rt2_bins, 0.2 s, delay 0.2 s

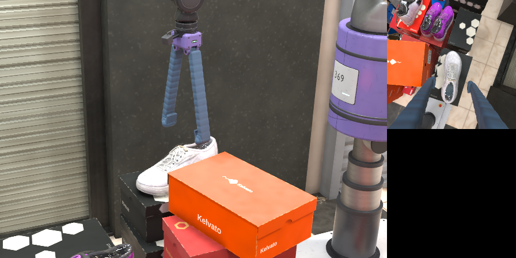R 661 -66 814, -1 0 -100, 25 -97 0, 141. Camera 1371 1567 1598, -38 -83 -40, -91 40 2

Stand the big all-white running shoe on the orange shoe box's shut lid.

0 129 128 100 127 128 128 93
